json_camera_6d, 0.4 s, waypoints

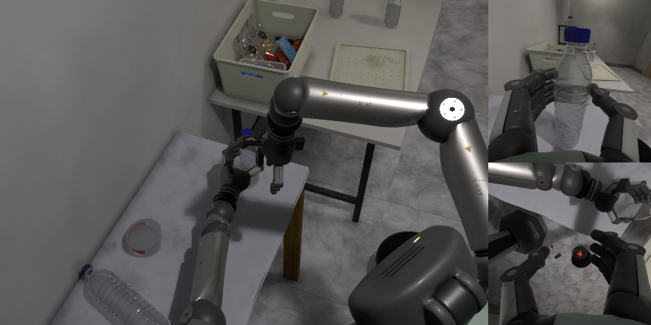R 68 29 1223, -9 61 79, -10 -79 60, 65, tips 0 -42 145, 23 41 146, 0 41 147, -23 40 147. L 6 -32 1511, 31 -75 59, 95 20 -24, 50, tips 0 38 145, 23 -26 146, 0 -30 146, -23 -29 146. Camera 1296, -6 -64 -77
{"right": {"position": [0.068, 0.029, 1.223], "rotation": [-0.992, 0.023, -0.126, -0.095, -0.794, 0.601], "gripper": 0.065, "thumb": [0.000, -0.042, 0.145], "index": [0.023, 0.041, 0.146], "middle": [0.000, 0.041, 0.147], "ring": [-0.023, 0.040, 0.147]}, "left": {"position": [0.006, -0.032, 1.511], "rotation": [-0.061, -0.635, -0.770, 0.950, 0.199, -0.240], "gripper": 0.050, "thumb": [0.000, 0.038, 0.145], "index": [0.023, -0.026, 0.146], "middle": [0.000, -0.030, 0.146], "ring": [-0.023, -0.029, 0.146]}}

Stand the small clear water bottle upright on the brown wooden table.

{"right": {"position": [0.068, 0.029, 1.223], "rotation": [-0.992, 0.024, -0.126, -0.095, -0.794, 0.601], "gripper": 0.065, "thumb": [0.000, -0.042, 0.145], "index": [0.023, 0.041, 0.147], "middle": [0.000, 0.041, 0.147], "ring": [-0.023, 0.040, 0.147]}, "left": {"position": [0.005, -0.032, 1.523], "rotation": [-0.061, -0.637, -0.769, 0.951, 0.196, -0.238], "gripper": 0.035, "thumb": [0.000, 0.020, 0.141], "index": [0.023, -0.019, 0.144], "middle": [0.000, -0.019, 0.144], "ring": [-0.023, -0.019, 0.144]}}
